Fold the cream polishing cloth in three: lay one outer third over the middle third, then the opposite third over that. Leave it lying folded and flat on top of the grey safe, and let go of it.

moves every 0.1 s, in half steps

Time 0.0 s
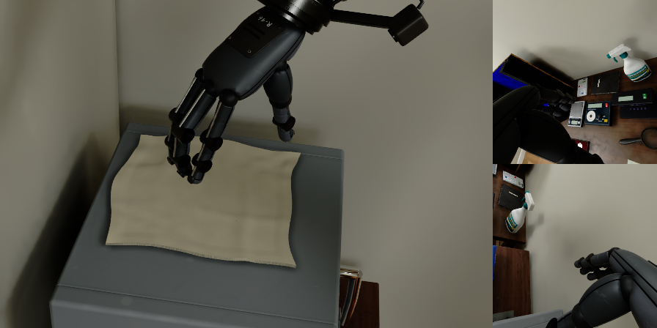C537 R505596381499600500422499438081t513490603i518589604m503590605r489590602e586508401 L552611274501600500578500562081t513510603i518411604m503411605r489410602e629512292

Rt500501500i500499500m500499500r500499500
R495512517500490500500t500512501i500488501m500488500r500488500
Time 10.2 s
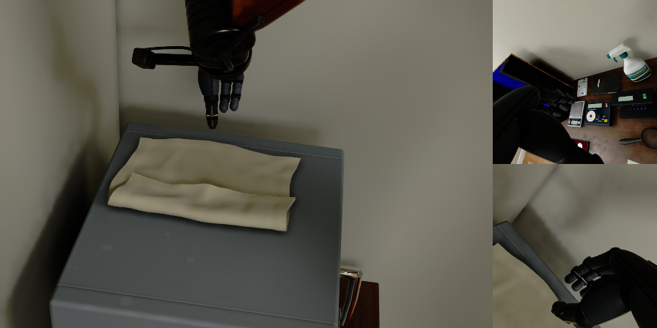C537 R498639458500600500510500600026t513520604i518558606m503558605r490558602e548545400 L552611274501600500578500562081t513510603i518411604m503411605r489410602e629512292

hold
hold
hold
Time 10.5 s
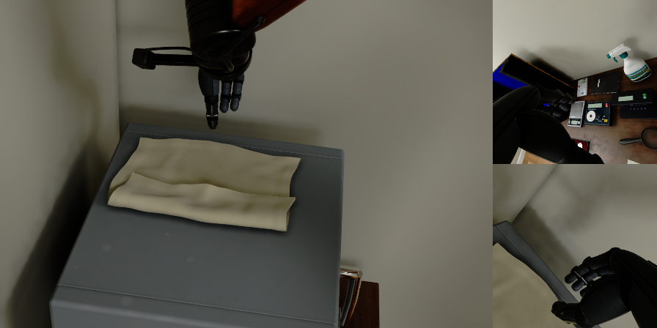C537 R498639458500600500509500600026t513520604i518558606m503558605r490558602e548545400 L552611274501600500578500562081t513510603i518411604m503411605r489410602e629512292

R501504501
R502528507
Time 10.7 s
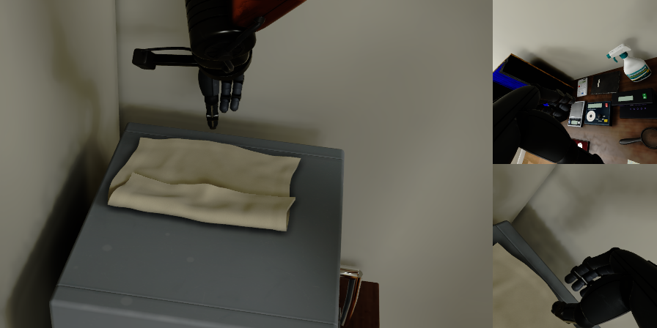C537 R498639459500600500509500600026t513520604i518558606m503558605r490558602e548546400 L552611274501600500578500562081t513510603i518411604m503411605r489410602e629512292

R505554512500502500500
R505558515
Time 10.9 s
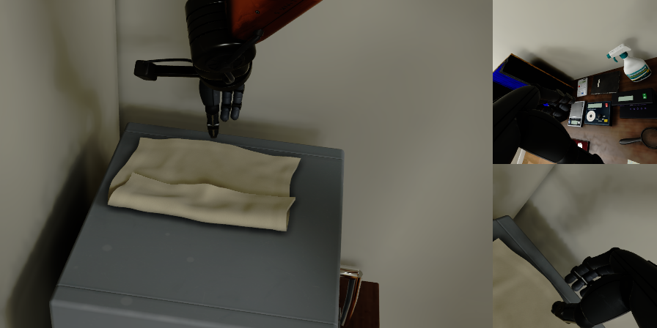C537 R499645460500600500510500600026t513520604i518558606m503558605r490558602e546550401 L552611274501600500578500562081t513510603i518411604m503411605r489410602e629512292

R505548518500502500500
R504536517500502500500
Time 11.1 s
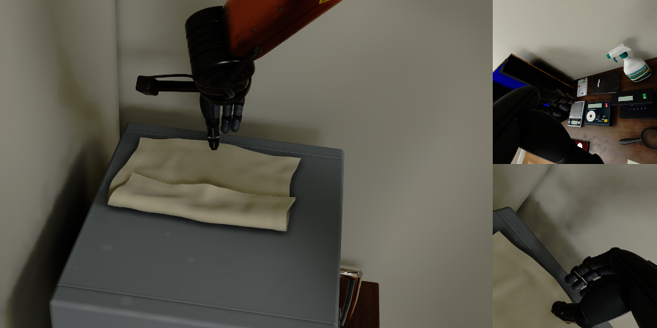C537 R499650462500600500511500599026t513520604i518558606m503558605r490558602e545554403 L552611274501600500578500562081t513510603i518411604m503411605r489410602e629512292

R502526515499502501500
R502520513499502501500
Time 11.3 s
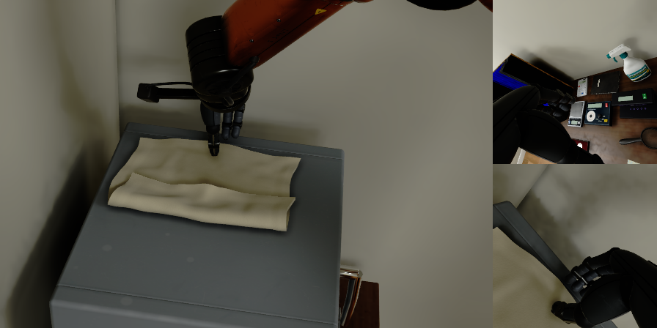C537 R499653464500600500511500599026t513520604i518558606m503558605r490558602e545557404 L552611274501600500578500562081t513510603i518411604m503411605r489410602e629512292

R503516511500502500500
R502510507
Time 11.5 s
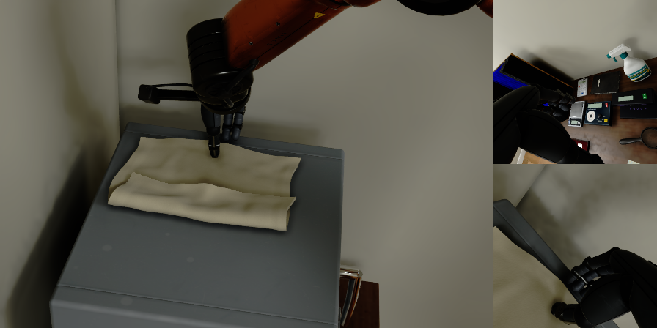C537 R499654465500600500512500599027t512519604i518558606m503558605r490558602e545559405 L552611274501600500578500562081t513510603i518411604m503411605r489410602e629512292

Rt501502500
Rt501503500
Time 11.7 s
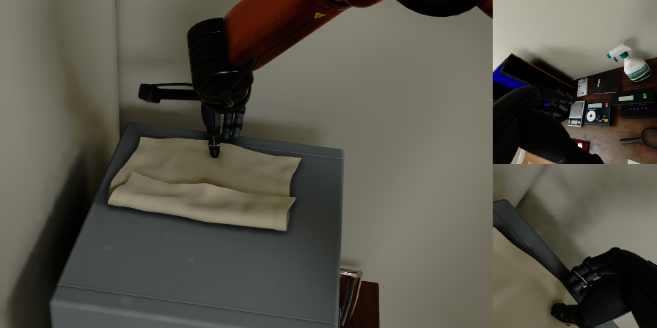C537 R499654465499600500512501599028t512518604i518558606m503558605r490558602e545559406 L553611274501600500578500562081t513510603i518411604m503411605r489410602e629512292

R501508501
Rt501507500i500494500m500494500r500496500
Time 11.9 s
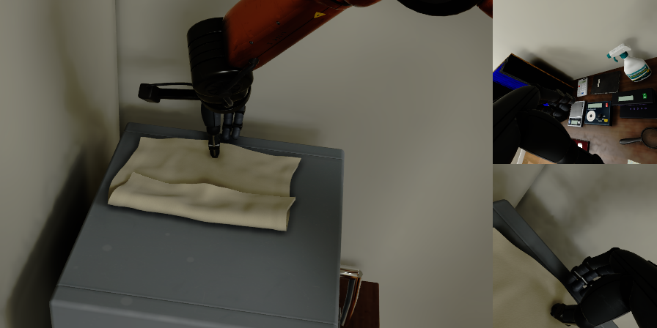C537 R499654465499600499512501599028t512518605i518558606m503558605r490558602e545559406 L552611274501600500578500562081t513510603i518411604m503411605r489410602e629512292

Rt501506500
Rt501501500i500494500m500494500r500496500
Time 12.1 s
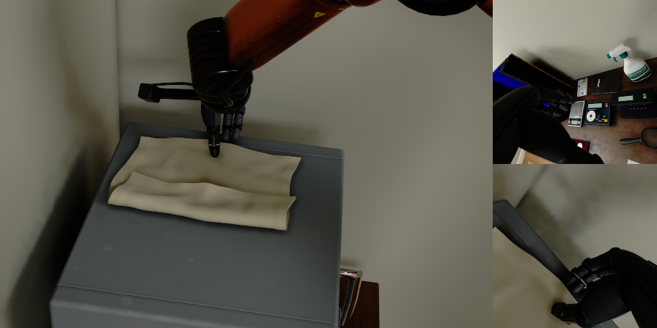C537 R499654465499600499512501599022t512520605i518554606m503554606r490555602e545559406 L552611274501600500578500562081t513510603i518411604m503411605r489410602e629512292

Ri500494500m500494500r500496500
Ri500494500m500494500r500496500
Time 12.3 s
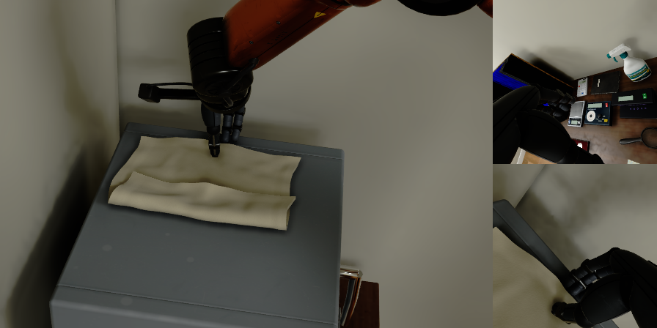C537 R499654465499600499512501599019t512520605i518551606m503551606r490553602e545559406 L552611274501600500578500562081t513510603i518411604m503411605r489410602e629512292

Ri500493500m500494500r500496500
Ri500493500m500494500r500496500
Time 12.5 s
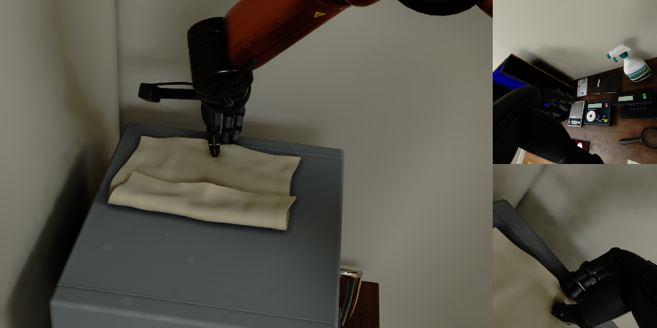C537 R499654465499600499512501599016t512519605i518547606m503547606r490551602e545559406 L552611274501600500578500562081t513510603i518411604m503411605r489410602e629512292

Ri500493499m500494500r500496500
Ri500493498m500494499r500495500
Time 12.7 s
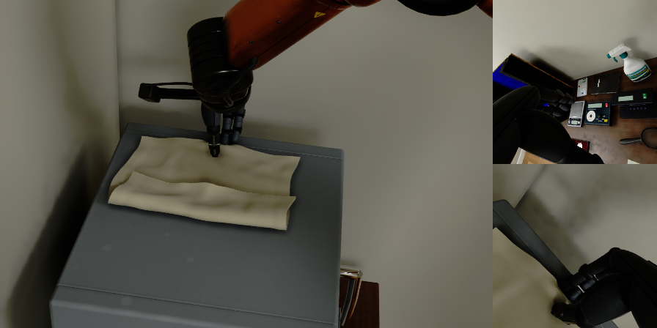C537 R499654465499600499512501599012t512519604i518543606m503544606r490548602e545559406 L552611274501600500578500562081t513510603i518411604m503411605r489410602e629512292

Rt501503500i500496499r500494500
Rt501508499i500498499r500491500
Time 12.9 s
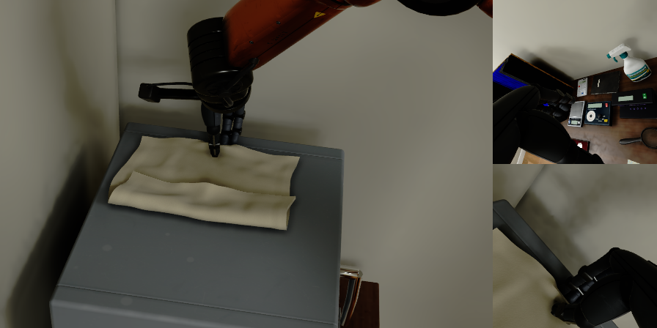C537 R499654465499600499512501599008t512519604i518539605m503541605r490545602e545559406 L552611274501600500578500562081t513510603i518411604m503411605r489410602e629512292

Rt501513498i499496499m501498499
hold
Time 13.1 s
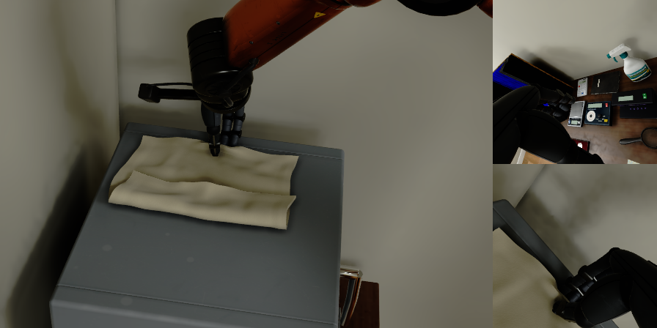C537 R499654465499600499512501599004t512523604i518539604m503540605r490540602e545559406 L552611274501600500578500562081t513510603i518411604m503411605r489410602e629512292

R501498499503502500500
R501488493504502498500t502509498i500496498m500497499
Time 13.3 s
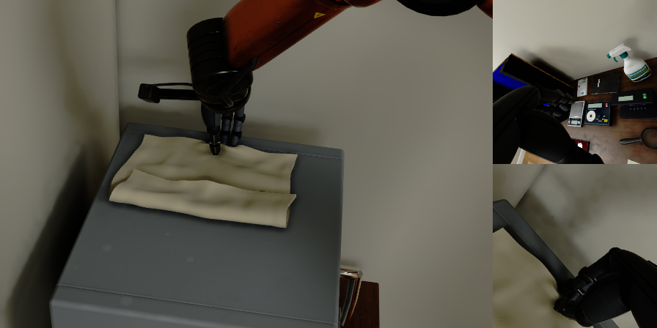C537 R499654465499600500513500599002t512524604i517538604m504540605r490538602e545559405 L552611274501600500578500562081t513510603i518411604m503411605r489410602e629512292

R499480486507500498500t501509498
R498474479511498499500i500496498
